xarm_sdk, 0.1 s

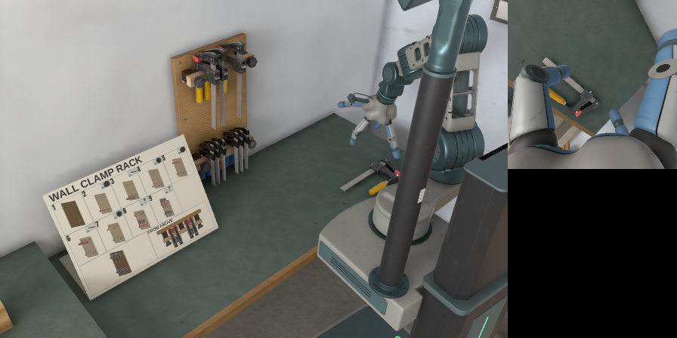R 437 -254 167, 32 0 -95, 14 -99 5, 104, tips 0 -62 158, 124 0 138, 0 62 157, -124 0 138. Base. Camera -533 855 1119, 65 -45 -61, -57 -82 0
arm.set_servo_cartesian([437.1, -253.6, 167.4, 177.3, -18.6, 8.7])
arm.set_gripper_position(553)
arm.move_thumb(0.0, -61.7, 157.6)
arm.move_index(124.0, 0.0, 137.7)
arm.move_middle(0.0, 61.6, 157.3)
arm.move_ring(-124.1, 0.0, 138.1)
base.move(0.0, 0.0, 0.0)

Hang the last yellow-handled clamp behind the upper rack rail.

arm.set_servo_cartesian([430.7, -277.0, 139.0, 178.9, -12.8, 1.4])
arm.set_gripper_position(548)
arm.move_thumb(0.0, -61.8, 157.6)
arm.move_middle(0.0, 61.3, 157.3)
arm.move_ring(-123.3, 0.0, 138.6)
base.move(-0.1, 0.0, 0.0)
